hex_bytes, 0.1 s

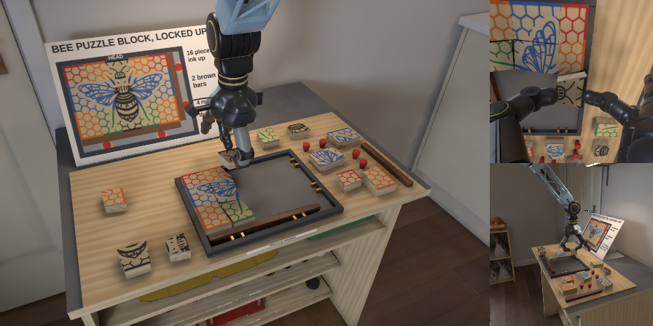R -22 511 686, -1 100 1, -38 -2 92, 35, tips 0 -31 158, 30 114 166, 0 27 161, -30 108 169. Camera 591, 1 62 79, 100 -1 0

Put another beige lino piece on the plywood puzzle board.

8F27957F77FA7FE98EDD480080D8008007CE8258007F37FA8007F2809
